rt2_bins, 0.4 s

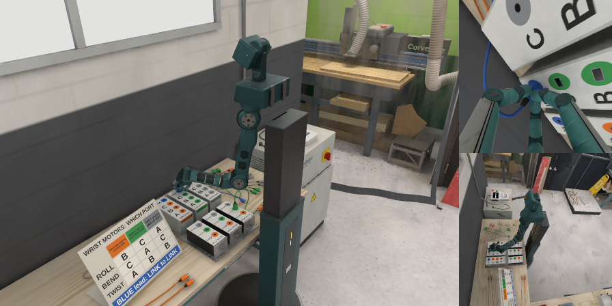R 480 101 136, 50 -3 -86, -38 89 -25, 6, tips 0 -16 151, -1 -1 148, -14 8 151. Base. Camera -778 1187 1252, 56 -68 -48, -78 -63 -2

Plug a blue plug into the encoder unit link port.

0 128 128 128 129 133 128 255 129 116 135 130 129 129 116 142 141 128 128 128
